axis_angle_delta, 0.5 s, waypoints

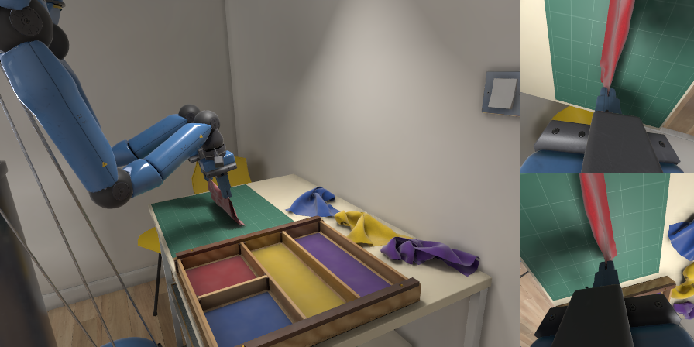R 491 -43 904, 16 0 -99, 99 0 16, 2. L 489 149 906, 17 0 -99, -99 0 -17, 2. Base. Camera 195 -1021 1286, 37 88 -31, 91 -41 -7

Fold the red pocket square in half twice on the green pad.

right position: -4.5 -0.1 -2.1; rotation: 0.01 -1.00 -0.05 8.8; gripper: 0.3
left position: -4.4 0.0 -2.1; rotation: 0.02 -1.00 -0.08 9.1; gripper: 0.3
base: 0.0 0.0 0.0
